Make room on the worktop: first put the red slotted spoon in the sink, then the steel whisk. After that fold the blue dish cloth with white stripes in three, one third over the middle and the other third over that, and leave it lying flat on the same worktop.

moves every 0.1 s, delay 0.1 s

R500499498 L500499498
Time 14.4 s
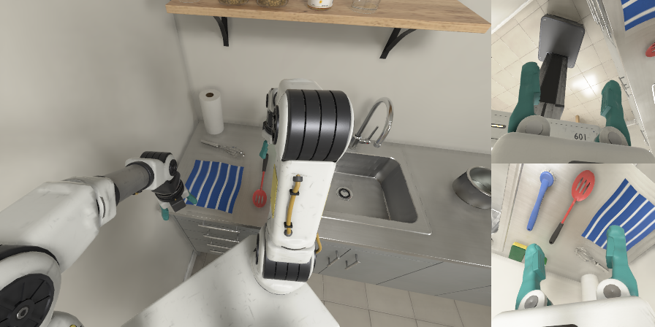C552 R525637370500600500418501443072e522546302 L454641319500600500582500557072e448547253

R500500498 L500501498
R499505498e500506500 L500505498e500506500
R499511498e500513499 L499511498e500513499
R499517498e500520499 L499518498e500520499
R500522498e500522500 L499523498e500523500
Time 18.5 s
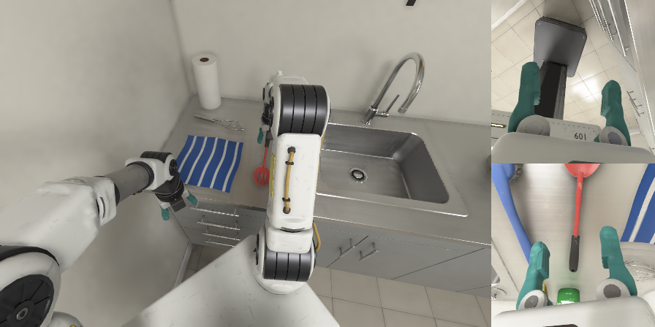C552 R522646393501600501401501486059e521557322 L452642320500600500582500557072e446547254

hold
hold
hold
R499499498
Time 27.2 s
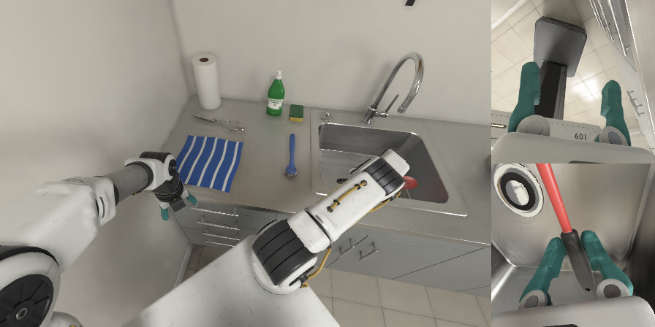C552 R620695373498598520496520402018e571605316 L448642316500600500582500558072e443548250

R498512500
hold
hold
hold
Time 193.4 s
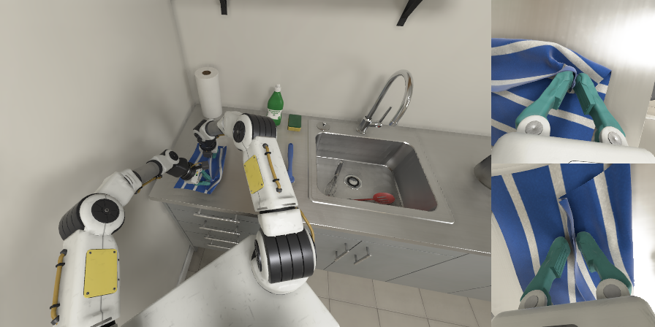C552 R463684406497598522600504494009e508590343 L465681368558581513480529406002e426602292

R499499507
R499498503501500500500
hold
R500498499
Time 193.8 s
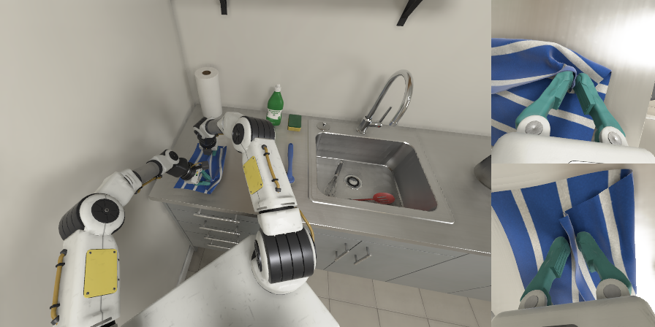C552 R463684408497597522600504494009e507593344 L465681368558581513480529406002e426602292

hold
hold
hold
R500499498
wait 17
R500500500
R501500502
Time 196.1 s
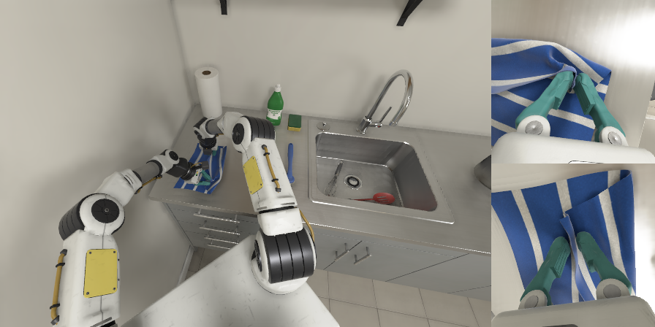C552 R463684409497597523600504494009e507592344 L465681368558581513480529406002e426602292

R501500502
R500499502
hold
R500499499
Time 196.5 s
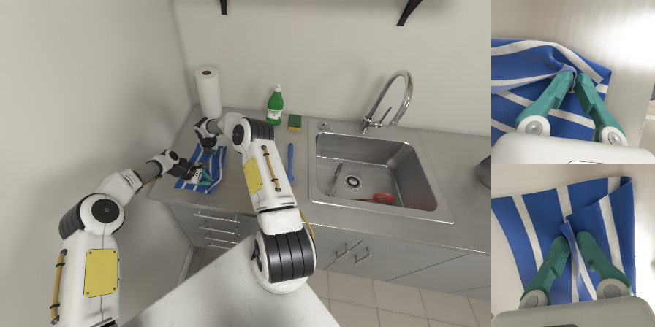C552 R463685410497597523600504494009e507594344 L465681368558581513480529406002e426602292

hold
R500499498501500500491
hold
hold
hold
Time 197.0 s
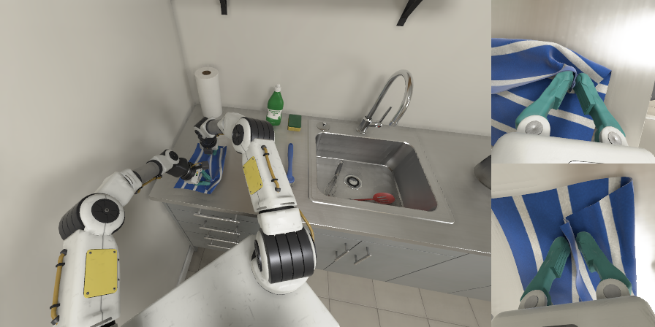C552 R463685410497597523600504495009e507594344 L465681368558581513480529406002e426602292

hold
hold
hold
hold
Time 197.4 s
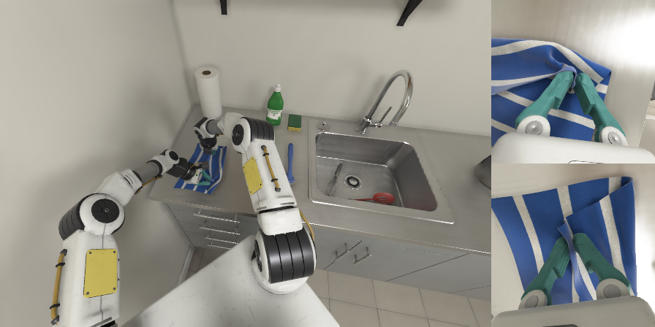C552 R463685410497597523600504495001e507594344 L465681368558581513480529406002e426602292

hold
hold
hold
hold
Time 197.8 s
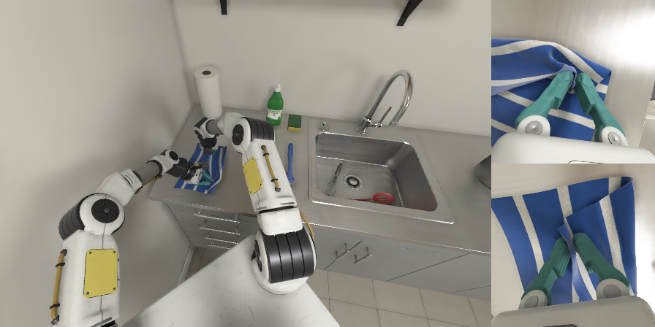C552 R463685410497597523600504494001e507594344 L465681368558581513480529406002e426602292

hold
hold
hold
hold
hold
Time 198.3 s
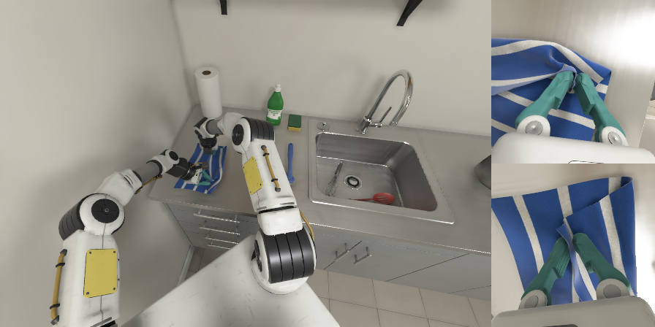C552 R463685410497597523600504494001e507594344 L465681368558581513480529406002e426602292

hold
hold
hold
hold
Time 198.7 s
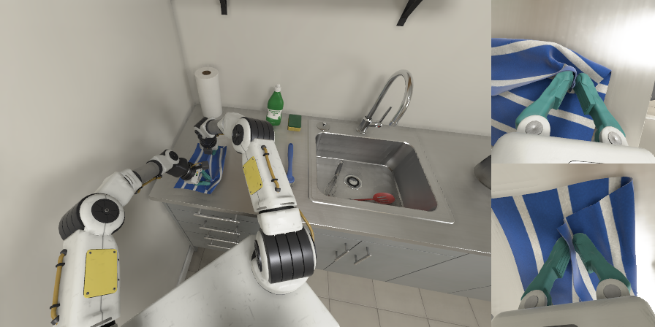C552 R463685410497597523600504494001e507594344 L465681368558581513480529406002e426602292

hold
hold
hold
hold
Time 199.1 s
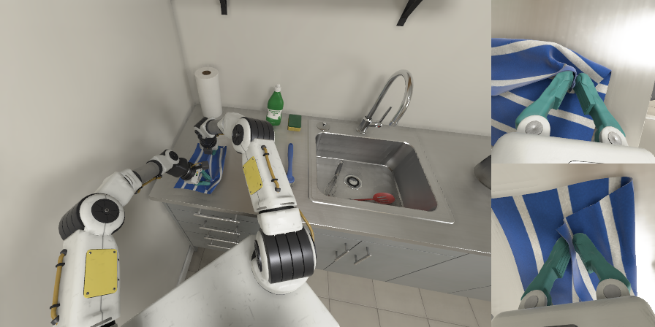C552 R463685410497597523600504494001e507594344 L465681368558581513480529406002e426602292

hold
hold
hold
hold
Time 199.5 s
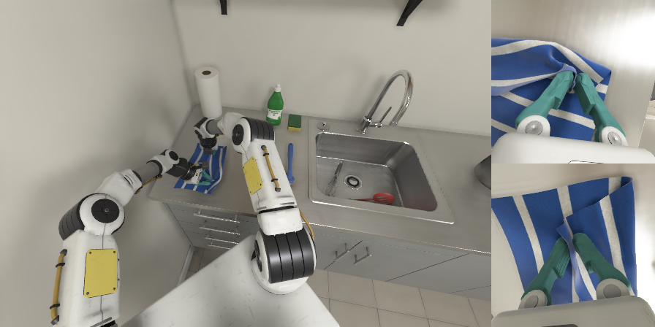C552 R463685410497597523600504494001e507594344 L465681368558581513480529406002e426602292

hold
hold
hold
hold
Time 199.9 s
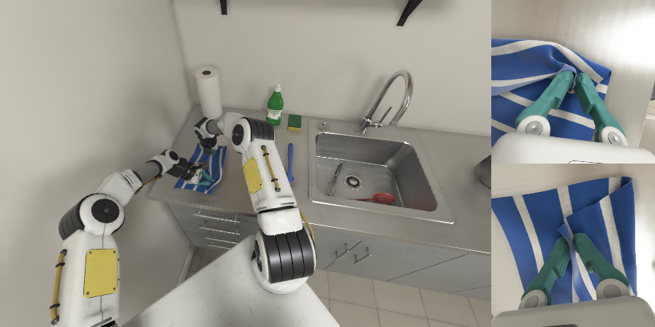C552 R463685410497597523600504494001e507594344 L465681368558581513480529406002e426602292

hold
hold
hold
hold
hold
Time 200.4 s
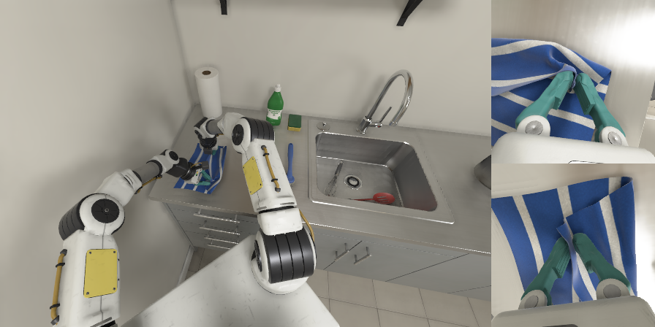C552 R463685410497597523600504494001e507594344 L465681368558581513480529406002e426602292

hold
hold
hold
hold
hold
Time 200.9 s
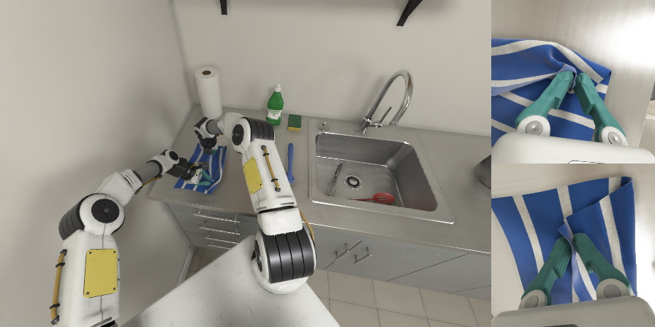C552 R463685410497597523600504494001e507594344 L465681368558581513480529406002e426602292

hold
hold
hold
hold
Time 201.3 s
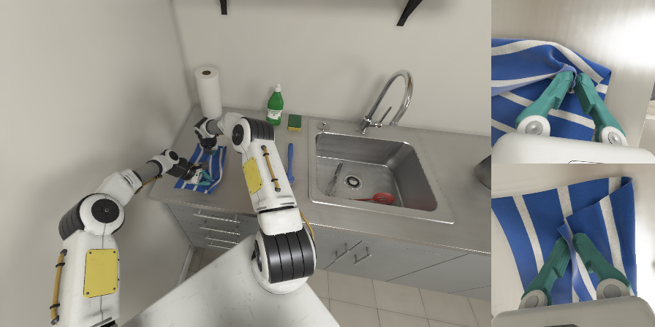C552 R463685410497597523600504494001e507594344 L465681368558581513480529406002e426602292

hold
hold
hold
hold
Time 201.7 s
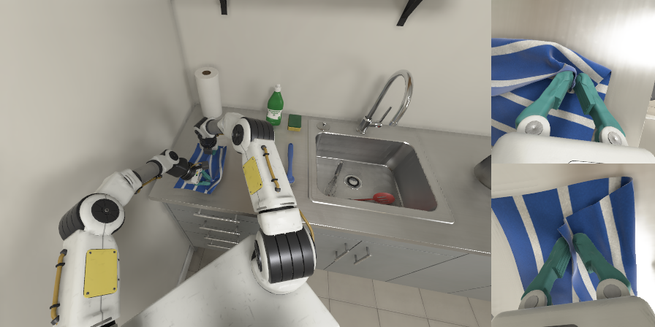C552 R463685410497597523600504494001e507594344 L465681368558581513480529406002e426602292

hold
hold
L499498499500500500519
L499498499500500500533
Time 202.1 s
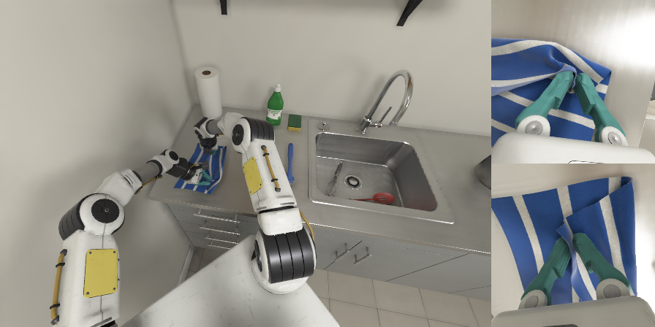C552 R463685410497597523600504494001e507594344 L465681368558581513480529406002e426602292

L499498499
L498497499
L496496498
L495495498
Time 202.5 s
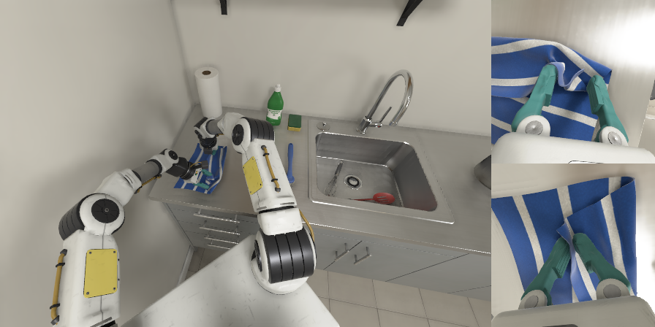C552 R463685410497597523600504494001e507594344 L464680368558581513480529406035e426602292

L494493498500499500500
L493491499498497500500
L491488499496494501500
L490486498495492502500
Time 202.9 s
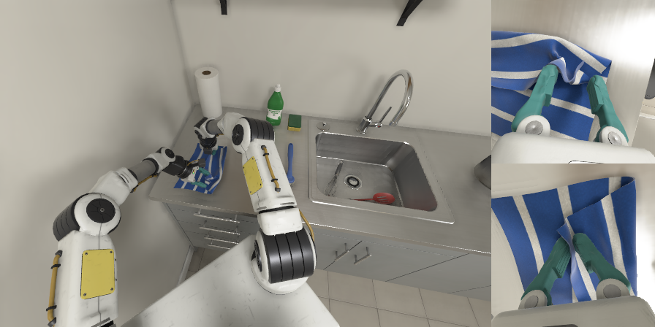C552 R463685410497597523600504494001e507594344 L462678368557581513483527405035e425600291

L490486498494489503500
L492487499492486504500
L494488500491484504500
L495490501491483504500
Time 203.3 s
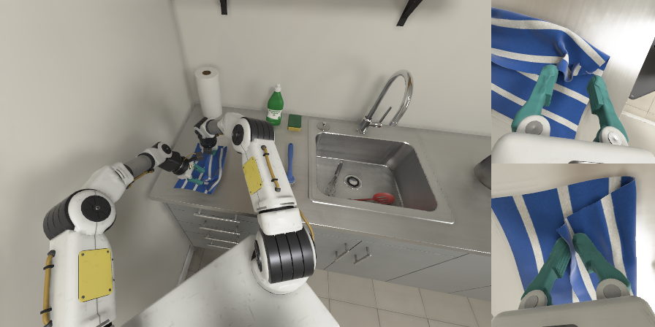C552 R463685410497597523600504494001e507594344 L458673368551585514498518402035e425594290

L496492501491483504500
L496493500491483504500
L497493500492483504500
L497495500492483504500
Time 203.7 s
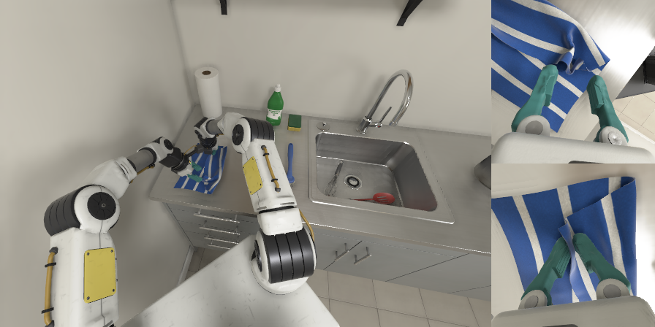C552 R463685410497597523600504494001e507594344 L457670369543589515521506402035e429590290

L498496501493483504500
L498497501493482504500
L498497502494482504500
L499497501495482503500
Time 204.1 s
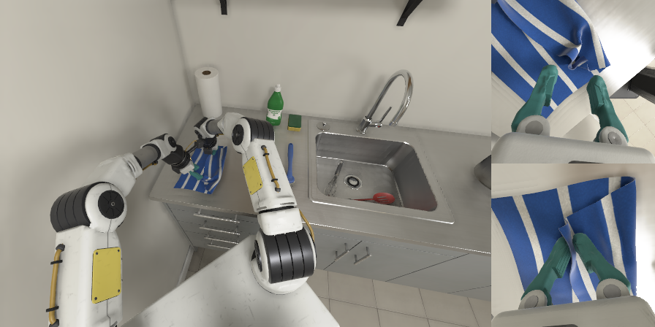C552 R463685410497597523600504494001e507594344 L456669370535592515544498410035e434587291

L500498501496482503500
L500498501496481503500
L502498501496481503500
L502498500496481503500
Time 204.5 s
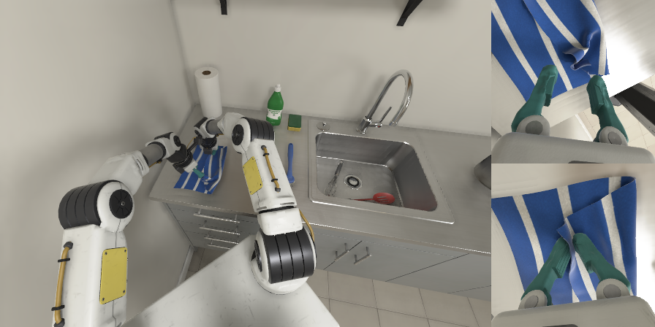C552 R463685410497597523600504494001e507594344 L456668371527595517565495425035e438585291

L502499500496482503500
L503499500497482503500
L504499500497481503500
L504499499497481504500
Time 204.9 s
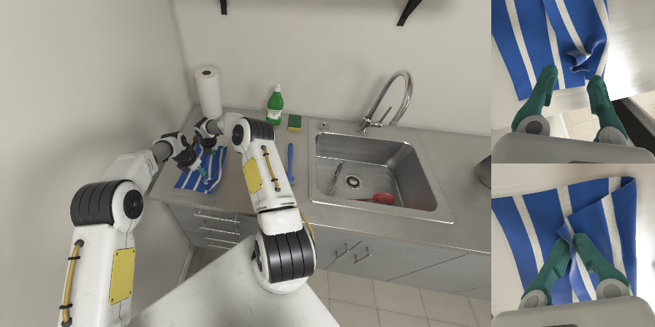C552 R463685410497597523600504494001e507594344 L457668372519597518583494444035e443584291

L505498500498481504500
L506498500498482504500
L506499499498483503500
L505499499498484503500
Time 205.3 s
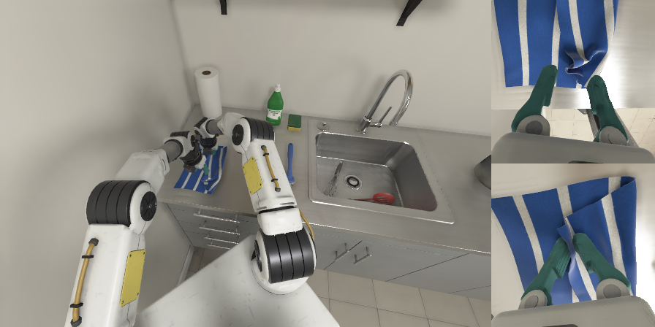C552 R463685410497597523600504494001e507594344 L459668373510598518594497467035e449584291

L504499499499487503500
L504499499500491502500
hold
L500499498500499501500
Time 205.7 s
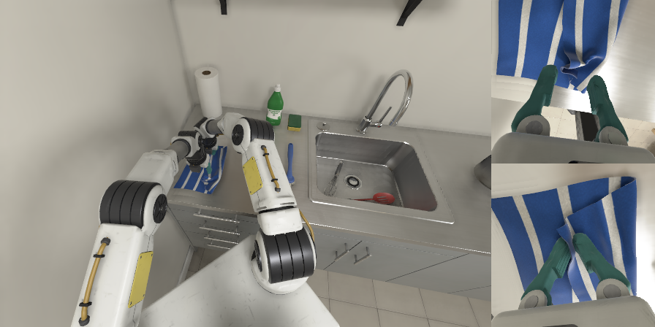C552 R463685410497597523600504494001e507594344 L461668373504598518598499483035e454585291

hold
L500499499500500500500
hold
hold
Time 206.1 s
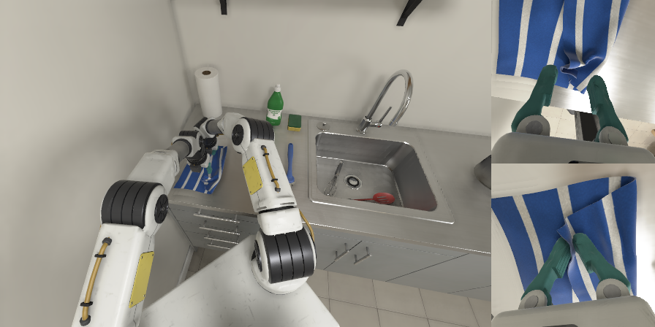C552 R463685410497597523600504494001e507594344 L461668373503598518599500483035e455585292

hold
hold
hold
hold
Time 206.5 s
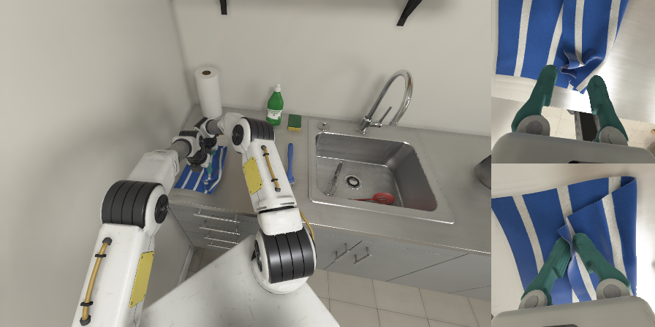C552 R463685410497597523600504494001e507594344 L461668373503598518599500483035e455585292

hold
hold
hold
hold
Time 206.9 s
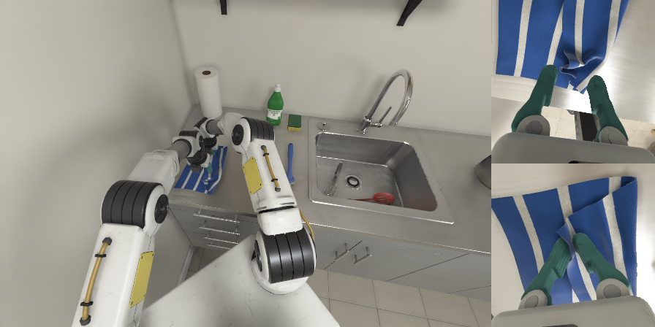C552 R463685410497597523600504494001e507594344 L461668373503598518599500483035e455585292

hold
hold
hold
hold
hold
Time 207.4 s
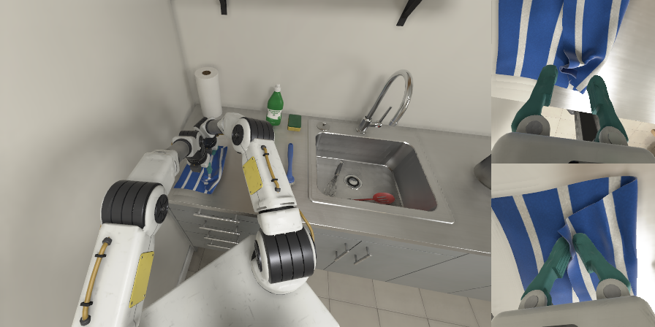C552 R463685410497597523600504494001e507594344 L461668373503598518599500483035e455585292

hold
hold
hold
hold
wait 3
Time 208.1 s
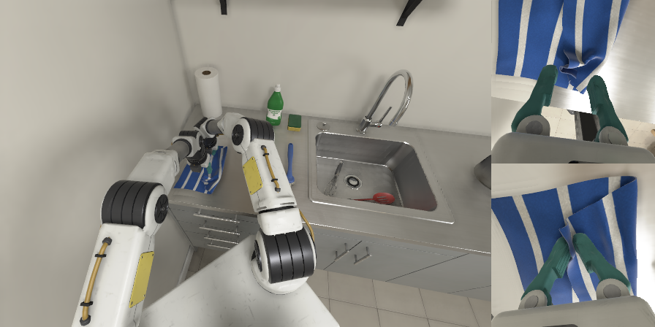C552 R463685410497597523600504494001e507594344 L461668373503598518599500483035e455585292

hold
hold
hold
hold
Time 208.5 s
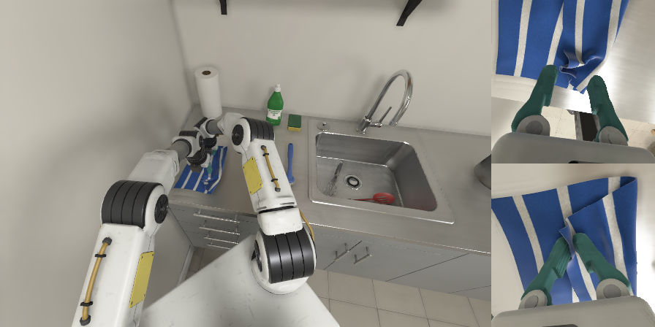C552 R463685410497597524600504495001e507594344 L461668373503598518599500483035e455585292

hold
hold
hold
hold
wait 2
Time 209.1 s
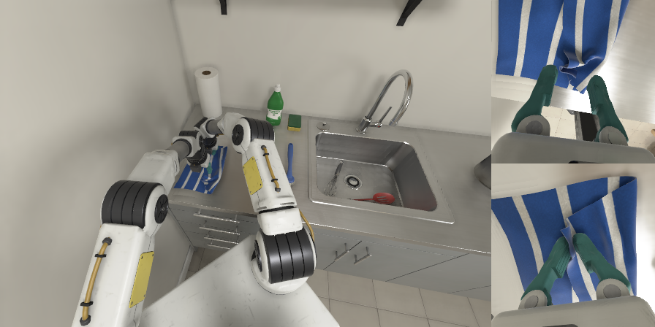C552 R463685410497597523600504494001e507594344 L461668373503598518599500483035e455585292

hold
hold
hold
hold
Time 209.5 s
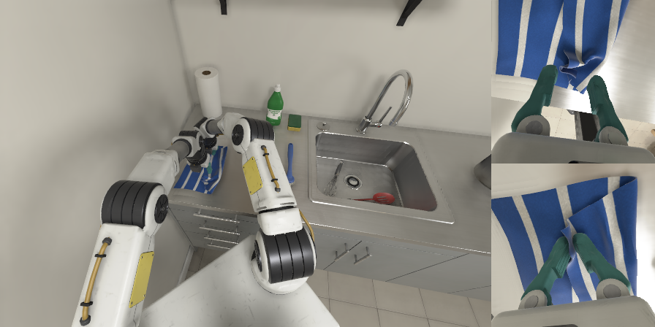C552 R463685410497597523600504495001e507594344 L461668373503598518599500483035e455585292

hold
hold
hold
hold
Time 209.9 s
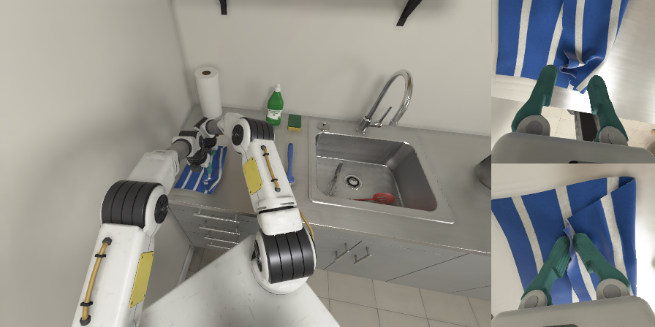C552 R463685410497597523600504494001e507594344 L461668373503598518599500483035e455585292

hold
hold
hold
hold
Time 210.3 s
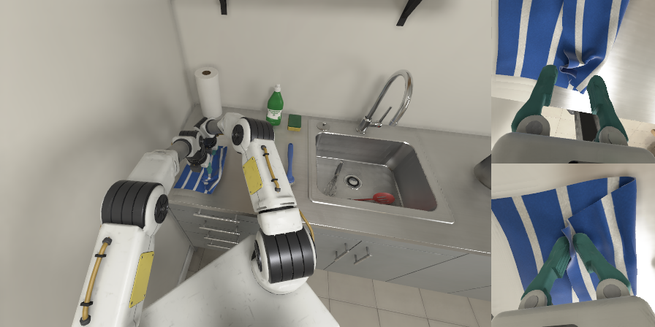C552 R463685410497597523600504495001e507594344 L461668373503598518599500483035e455585292

hold
hold
hold
hold
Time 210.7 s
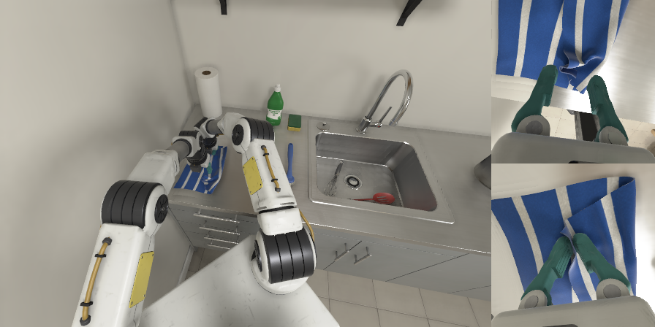C552 R463685410497597523600504494001e507594344 L461668373503598518599500483035e455585292

hold
hold
hold
hold
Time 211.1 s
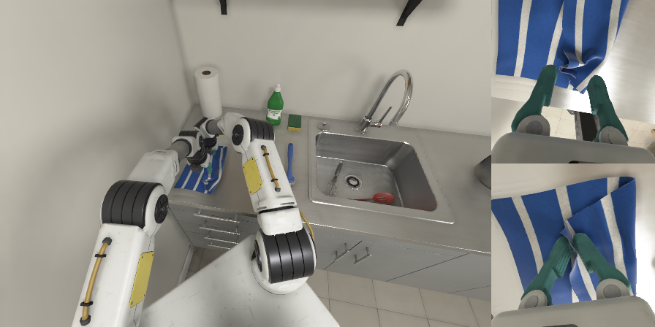C552 R463685410497597523600504494001e507594344 L461668373503598518599500483035e455585292

hold
hold
hold
hold
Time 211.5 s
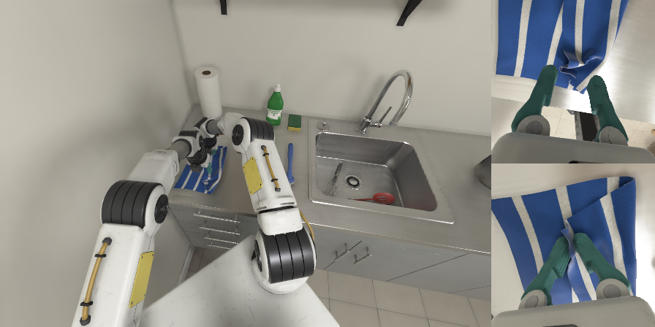C552 R463685410497597523600504495001e507594344 L461668373503598518599500483035e455585292

hold
hold
hold
hold
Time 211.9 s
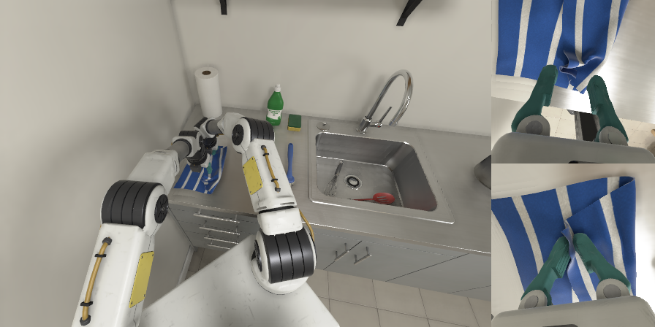C552 R463685410497597523600504495001e507594344 L461668373503598518599500483035e455585292

hold
hold
hold
hold
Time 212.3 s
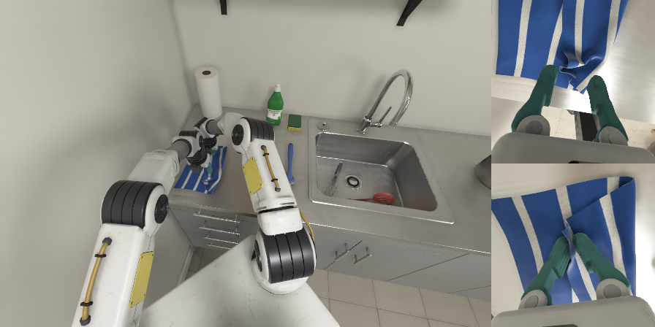C552 R463685410497597523600504494001e507594344 L461668373503598518599500483035e455585292

hold
hold
hold
hold
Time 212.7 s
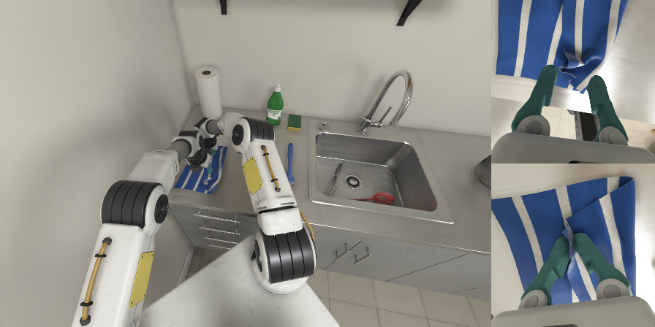C552 R463685410497597523600504494001e507594344 L461668373503598518599500483035e455585292

hold
hold
hold
hold
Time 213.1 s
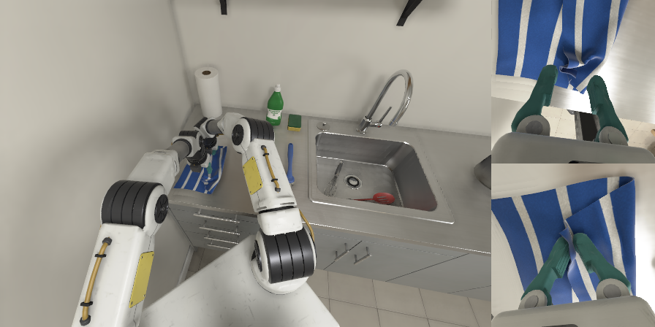C552 R463685410497597523600504494001e507594344 L461668373503598518599500483035e455585292

hold
hold
hold
hold
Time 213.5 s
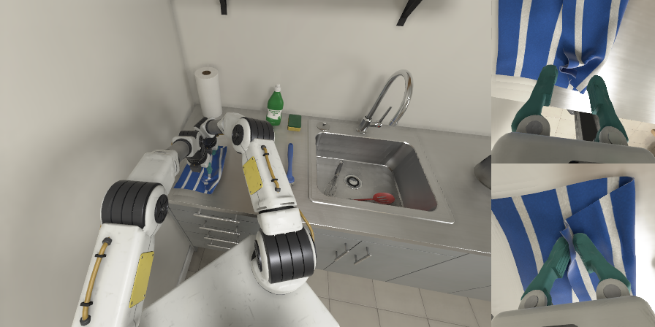C552 R463685410497597523600504494001e507594344 L461668373503598518599500483035e455585292

hold
hold
hold
hold
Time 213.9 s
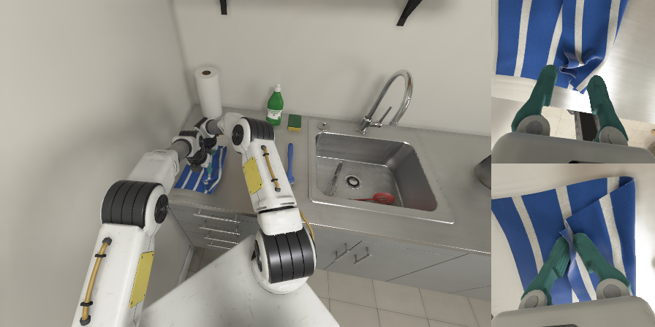C552 R463685410497597523600504494001e507594344 L461668373503598518599500483035e455585292

hold
hold
hold
hold
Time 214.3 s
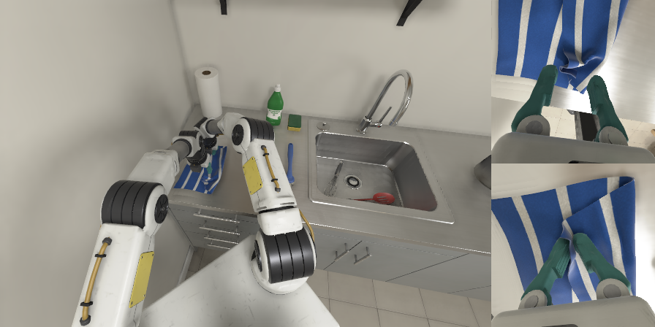C552 R463685410497597523600504494001e507594344 L461668373503598518599500483035e455585292

hold
hold
hold
hold
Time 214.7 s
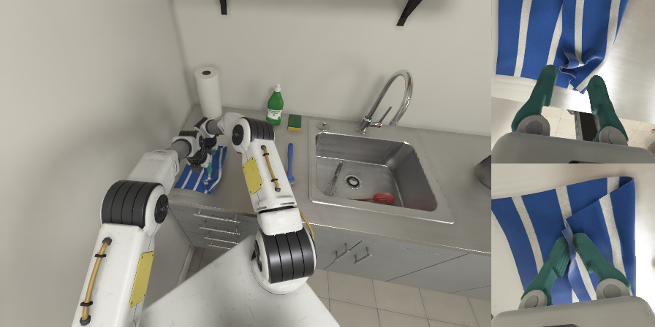C552 R463685410497597523600504494001e507594344 L461668373503598518599500483035e455585292

L499499497500497500500e504502500
L499500497500494499500
L500500496500490498500
L500500496500486497500
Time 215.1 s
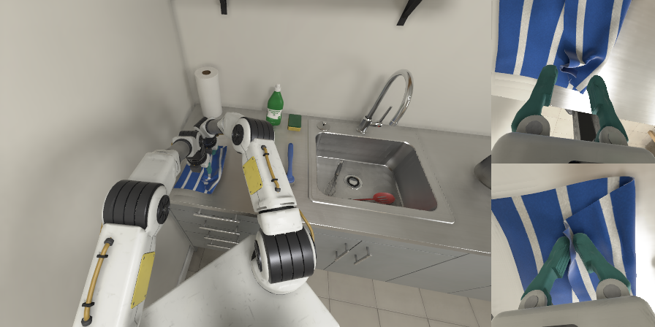C552 R463685410497597523600504495001e507594344 L461668373503598517599499487035e456585291

L500501495499484497500
L500502494499482497500
L500502494500481497500
L500501494500481497500
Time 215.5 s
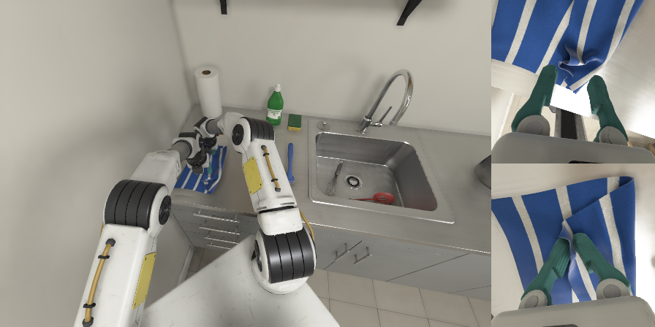C552 R463684410497597523600504494001e507593344 L461669372503598517600495508035e457584291

L500501495499481497500
L499501495499481497500
L500502495500481496500
L500502494500481496500
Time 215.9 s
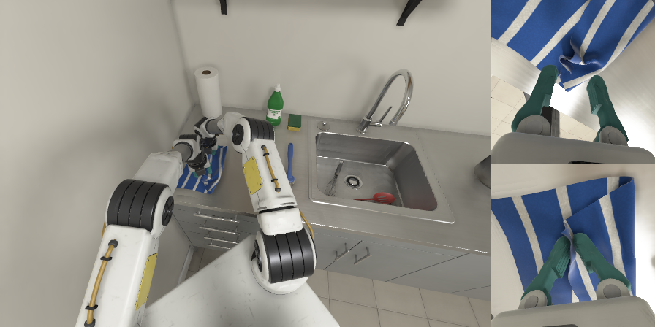C552 R463684410497597523600504495001e507593344 L461669370503598517594492534035e458583290

L500501494500481497500
L500500494499481497500
L500500495499481497500
L500501494499481497500
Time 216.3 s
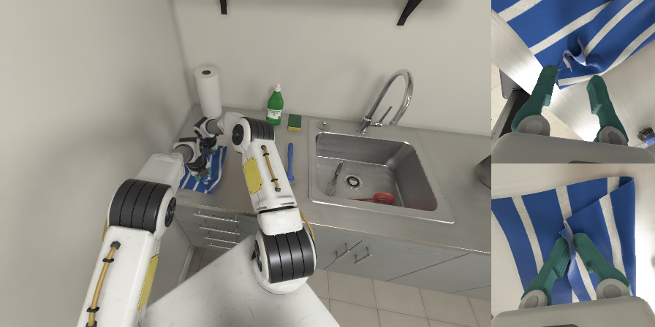C552 R463684410497597523600504494001e507593344 L461670369503598518581488557035e460582289

L499502494500482497500
L500501494500482497500
L500501495500483497500
L500501495500484497491
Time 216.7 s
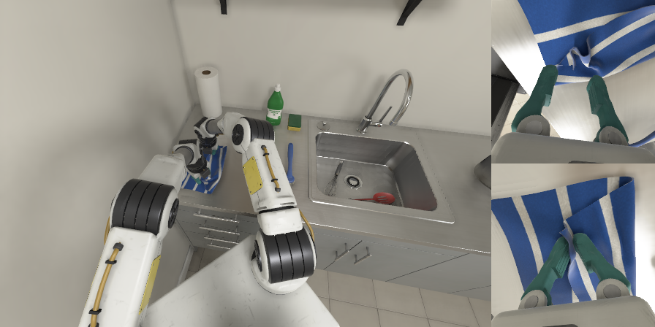C552 R463684410497597523600504494001e507593344 L461671367502598517563485576035e461581289

L500500496500488498500
L500500496499491498500
hold
L499499498500498500500
